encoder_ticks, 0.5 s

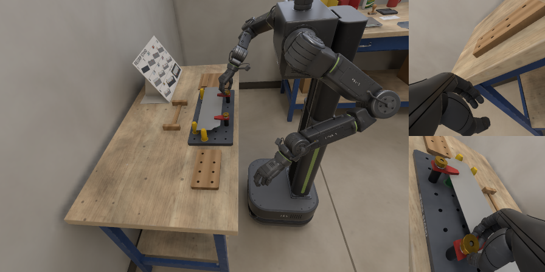R joints 47 58 -83 139 25 -62 51, 353 -105 935, 0 0 -100, 79 61 0, 15, tips 9 25 103, 19 56 105, 5 49 103, -8 36 47, -19 35 43. L joints -61 8 31 130 14 -31 23, 194 421 848, 14 9 -99, -85 -50 -17, 22, tips 13 -22 104, 20 -57 105, 5 -57 105, -8 -34 55, -18 -33 50. Torso joints 808. Base. Camera 277 945 1593, 16 -72 -68, -99 -12 -11
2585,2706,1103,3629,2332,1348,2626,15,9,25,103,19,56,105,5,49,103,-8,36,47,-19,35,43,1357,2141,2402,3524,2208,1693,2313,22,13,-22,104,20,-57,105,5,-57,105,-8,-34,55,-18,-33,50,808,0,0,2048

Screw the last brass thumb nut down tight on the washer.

2583,2699,1102,3634,2327,1336,2634,18,9,23,103,20,58,105,5,51,103,-8,36,47,-18,34,43,1356,2141,2402,3523,2209,1695,2313,22,13,-22,105,20,-56,105,5,-57,106,-9,-34,55,-18,-33,49,808,0,0,2048
